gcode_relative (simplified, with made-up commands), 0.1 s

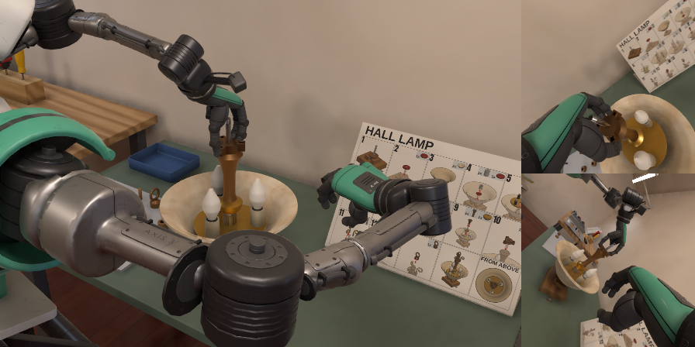R 491 -340 992, 34 47 -81, 0 86 50, 28, tips 15 25 124, 24 68 125, 6 69 125, -10 40 66, -21 39 60. L 486 -71 1028, 1 1 -100, -98 -20 -2, 46, tips 16 -15 124, 24 -75 126, 6 -76 125, -10 -42 56, -22 -42 51. Base. Camera -200 -813 1504, 64 61 -47, 69 -72 1

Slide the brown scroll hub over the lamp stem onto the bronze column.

T1 G91 G1 X0.0 Y0.0 Z0.0 A0.0 B0.0 C0.0 S28.5
T2 G91 G1 X0.0 Y0.0 Z0.0 A0.0 B0.0 C0.0 S30.9
T2 M100 (thumb) 0.2 3.6 1.0
T2 M100 (index) -0.7 -1.9 0.4
T2 M100 (middle) 0.9 -2.1 0.2
